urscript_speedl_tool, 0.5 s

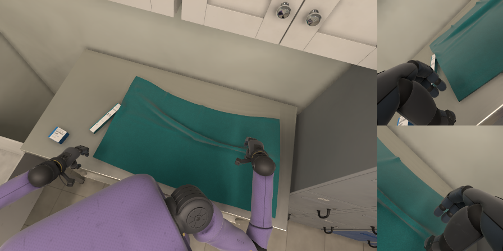R 313 904 305, 1 100 7, 23 -7 97, 35, tips 17 14 106, 26 65 107, 7 65 107. L -383 935 261, 2 100 8, -30 9 -95, 35, tips 17 -15 105, 26 -66 107, 7 -66 107. Camera 1034, 6 91 42, 100 -7 0

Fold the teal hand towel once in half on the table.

speedl(in_tool([-0.165, -0.165, 0.024, 0.08, -0.01, 0.04]), a=5) # right
rq_move(146) # right
set_thumb([0.000, 0.000, 0.000]) # right
set_index([0.000, 0.000, 0.000]) # right
set_middle([0.000, 0.000, 0.000]) # right
speedl(in_tool([0.025, -0.052, 0.016, -0.07, 0.00, 0.05]), a=5) # left
rq_move(146) # left
set_thumb([0.000, 0.000, 0.000]) # left
set_index([0.000, 0.000, 0.000]) # left
set_middle([0.000, 0.000, 0.000]) # left
